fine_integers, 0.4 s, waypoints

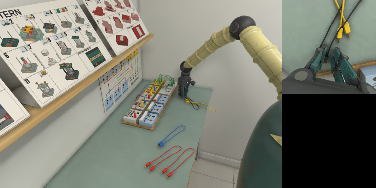R 871 -436 849, 8 -1 -100, 13 99 0, 22. Base. Camera 14 616 1647, 69 -52 -51, -63 -77 -6
87078,-43570,84938,1957,30506,-66,2223,0,0,0

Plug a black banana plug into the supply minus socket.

87145,-43584,83624,1959,30492,-61,2223,1,2,1
